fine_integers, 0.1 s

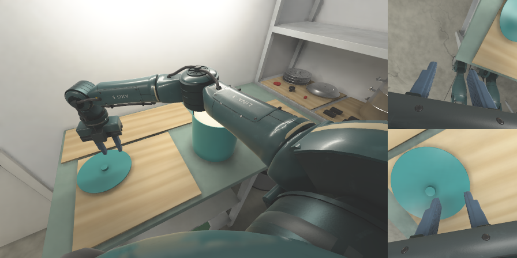R 552 -20 107, -1 0 -100, -33 -94 0, 39. L 421 274 282, 0 0 -100, 0 -100 0, 50. Base. Head -35 42. Camera 98 -48 522, 61 -43 -67, -57 -82 0
55182,-2035,10740,30939,-5336,-124,3851,42056,27384,28203,31401,-24,-25,5047,0,0,0,-6098,7333

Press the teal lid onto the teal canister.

56258,1970,8840,31049,-4383,1,3851,42048,27388,28179,31392,-24,-29,5047,-5,12,0,-6092,7331
